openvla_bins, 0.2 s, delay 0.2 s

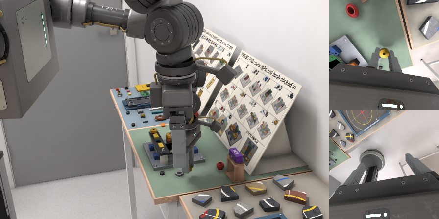R 26 61 777, 5 92 39, -2 39 -92, 110. L 68 166 1290, 5 92 39, -41 37 -83, 25. Base. Camera 699, -5 -92 -39

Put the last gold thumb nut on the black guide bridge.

128 128 128 128 128 128 255 119 119 134 126 102 118 0 128 128 128
